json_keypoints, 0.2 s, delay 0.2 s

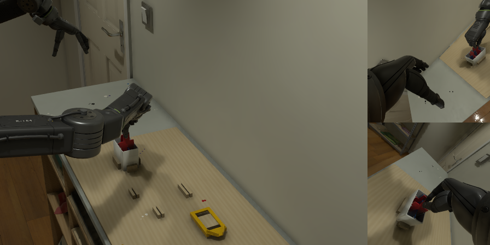R 538 164 987, 2 9 -100, -4 100 9, 0, tips 13 34 104, 14 45 105, 5 38 54, -9 36 48, -18 35 43. L 420 385 1184, 0 0 -100, -100 0 0, 81, tips 13 10 103, 18 -89 104, 3 -90 105, -11 -90 102, -24 -88 86. Base. Camera 274 -1188 1767, 28 83 -48, 95 -31 1
{"right": {"points": [536.3, 153.3, 1106.4, 538.7, 153.9, 986.0, 537.9, 173.8, 987.7], "thumb": [12.9, 34.5, 104.5], "index": [13.7, 45.1, 105.4], "middle": [5.1, 37.7, 53.8], "ring": [-8.8, 35.5, 48.2], "little": [-18.2, 34.9, 43.5]}, "left": {"points": [419.9, 384.7, 1304.3, 369.4, 384.5, 1184.4, 470.0, 384.5, 1184.2], "thumb": [12.6, 10.4, 103.3], "index": [17.7, -89.0, 104.2], "middle": [3.4, -89.5, 105.2], "ring": [-10.5, -90.1, 102.1], "little": [-23.7, -87.9, 85.7]}, "base": [0.0, 0.0, 0.000]}

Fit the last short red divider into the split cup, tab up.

{"right": {"points": [536.6, 153.7, 1094.9, 539.2, 154.4, 974.5, 538.4, 174.3, 976.3], "thumb": [14.0, 42.2, 101.8], "index": [14.8, 37.9, 102.9], "middle": [5.1, 37.6, 53.6], "ring": [-8.5, 35.2, 48.5], "little": [-17.8, 34.4, 43.7]}, "left": {"points": [420.0, 384.8, 1304.2, 369.5, 384.7, 1184.4, 470.1, 384.6, 1184.1]}, "base": [0.1, -0.2, 0.000]}
